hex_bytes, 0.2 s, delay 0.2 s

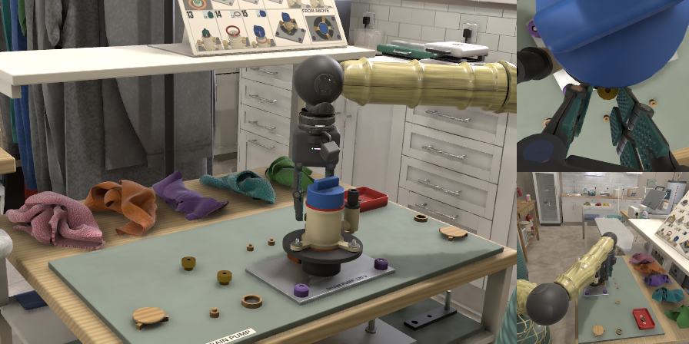R 111 427 1168, 0 100 0, -100 0 3, 31. Camera 533, 1 30 95, 100 -3 0

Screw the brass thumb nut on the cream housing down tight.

8008008007FA7F47FCB82
